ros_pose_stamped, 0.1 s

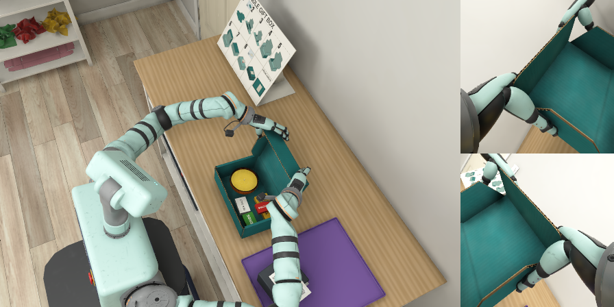R 619 -28 1053, 34 28 -90, 77 48 43, 81, tips 9 -11 103, 17 88 104, 4 84 105. L 625 154 1054, 32 -29 -90, -74 52 -43, 81, tips 10 8 104, 17 -90 103, 3 -85 105. Base. Camera 161 -500 2202, 23 49 -84, 91 -41 1
right_pose: {position: {x: 0.6195, y: -0.0283, z: 1.0534}, orientation: {x: 0.469, y: 0.855, z: 0.207, w: 0.084}}
right_gripper: {position: 0.0806}
right_thumb: {thumb_x: 0.0094, thumb_y: -0.0106, thumb_z: 0.1029}
right_index: {index_x: 0.0170, index_y: 0.0882, index_z: 0.1045}
right_middle: {middle_x: 0.0036, middle_y: 0.0844, middle_z: 0.1051}
left_pose: {position: {x: 0.6254, y: 0.1542, z: 1.0538}, orientation: {x: -0.444, y: 0.868, z: -0.209, w: 0.077}}
left_gripper: {position: 0.0806}
left_thumb: {thumb_x: 0.0102, thumb_y: 0.0081, thumb_z: 0.1038}
left_index: {index_x: 0.0172, index_y: -0.0898, index_z: 0.1034}
left_middle: {middle_x: 0.0029, middle_y: -0.0853, middle_z: 0.1053}
base: {forward: 0.0000, left: 0.0000, turn_left: 0.000}

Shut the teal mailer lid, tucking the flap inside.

right_pose: {position: {x: 0.6076, y: -0.0299, z: 1.0486}, orientation: {x: 0.469, y: 0.858, z: 0.203, w: 0.048}}
right_gripper: {position: 0.0801}
right_thumb: {thumb_x: 0.0124, thumb_y: -0.0096, thumb_z: 0.1029}
right_index: {index_x: 0.0180, index_y: 0.0872, index_z: 0.1045}
right_middle: {middle_x: 0.0036, middle_y: 0.0841, middle_z: 0.1051}
left_pose: {position: {x: 0.6125, y: 0.1563, z: 1.0489}, orientation: {x: -0.445, y: 0.871, z: -0.204, w: 0.039}}
left_gripper: {position: 0.0640}
left_thumb: {thumb_x: 0.0125, thumb_y: 0.0039, thumb_z: 0.1046}
left_index: {index_x: 0.0173, index_y: -0.0854, index_z: 0.1057}
left_middle: {middle_x: 0.0029, middle_y: -0.0826, middle_z: 0.1053}
base: {forward: -0.0001, left: -0.0001, turn_left: 0.000}
